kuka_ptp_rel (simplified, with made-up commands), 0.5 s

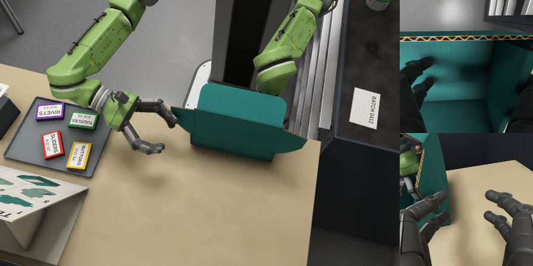R joints 14 23 42 21 109 -117 36, 626 -97 129, 11 93 -34, 99 -14 -6, 55, tips 18 -35 146, 18 36 146, -18 36 146, -18 -35 146. L joints -13 -23 77 48 38 -121 -36, 489 123 21, 8 5 -100, 0 100 5, 98, tips 18 57 147, 18 -57 145, -18 -61 147, -18 58 146. Torso joints 704. Base. Camera 965 71 841, -45 -11 -88, -27 96 2

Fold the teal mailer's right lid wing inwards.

R: PTP_REL {A1 -0.58, A2 -18.87, A3 15.07, A4 8.74, A5 1.41, A6 -1.73, A7 5.75}
R: GRIP(56.1)
L: PTP_REL {A1 0.06, A2 0.23, A3 -0.11, A4 -0.17, A5 0.02, A6 0.01, A7 -0.06}
L: GRIP(95.4)
